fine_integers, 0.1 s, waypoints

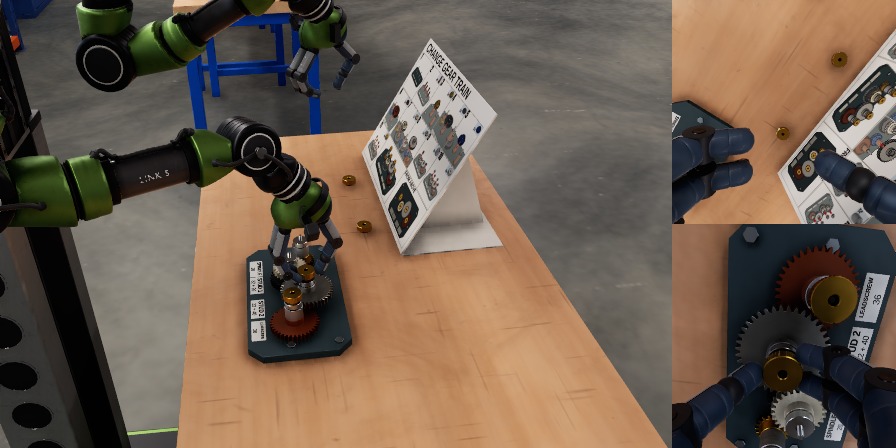R 354 -108 85, 0 0 -100, -97 -23 0, 22, tips 0 -23 146, 12 17 147, -12 16 148. L 419 203 252, 0 0 -100, 85 52 0, 38, tips 0 28 130, 12 -27 130, -12 -27 131. Base. Camera 327 -951 698, 8 84 -53, 99 -10 -2
35417,-10769,8527,-24622,19480,-26,2245,0,-2317,14562,1152,1684,14705,-1151,1592,14751,41874,20258,25166,15394,27381,-10,3758,0,2787,12966,1151,-2671,13039,-1152,-2691,13081,0,0,0

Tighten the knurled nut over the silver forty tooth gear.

35427,-10807,8576,-22584,21818,-23,625,0,-1562,14363,1151,1384,14558,-1152,1159,14548,41853,20249,25175,15457,27372,24,3727,0,2756,12989,1151,-2586,13060,-1152,-2686,13061,-2,1,1
